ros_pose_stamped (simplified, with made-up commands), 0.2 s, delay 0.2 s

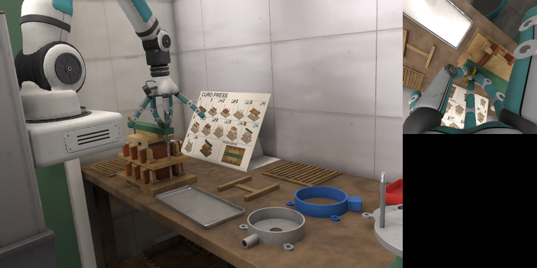R 435 110 224, 1 0 -100, 45 90 0, 18, tips 0 -15 148, 112 -36 129, 11 14 148, -10 16 148, -113 -37 129. Base. Camera -241 -822 423, 65 73 -21, 73 -67 -9
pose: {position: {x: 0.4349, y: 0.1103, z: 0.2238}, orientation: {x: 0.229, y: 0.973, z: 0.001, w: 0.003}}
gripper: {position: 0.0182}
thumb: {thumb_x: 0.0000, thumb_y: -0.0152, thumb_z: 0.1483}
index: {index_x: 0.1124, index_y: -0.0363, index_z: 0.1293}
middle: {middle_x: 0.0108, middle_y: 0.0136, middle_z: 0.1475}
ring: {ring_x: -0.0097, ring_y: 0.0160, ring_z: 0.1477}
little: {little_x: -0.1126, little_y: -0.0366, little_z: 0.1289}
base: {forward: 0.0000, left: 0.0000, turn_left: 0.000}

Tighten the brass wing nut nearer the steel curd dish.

pose: {position: {x: 0.4344, y: 0.1106, z: 0.2240}, orientation: {x: 0.440, y: 0.898, z: 0.004, w: 0.000}}
gripper: {position: 0.0000}
thumb: {thumb_x: 0.0000, thumb_y: 0.0141, thumb_z: 0.1277}
index: {index_x: 0.1064, index_y: -0.0344, index_z: 0.1344}
middle: {middle_x: -0.0040, middle_y: -0.0042, middle_z: 0.1326}
ring: {ring_x: 0.0021, ring_y: -0.0068, ring_z: 0.1312}
little: {little_x: -0.1064, little_y: -0.0345, little_z: 0.1341}
base: {forward: -0.0001, left: -0.0001, turn_left: 0.000}
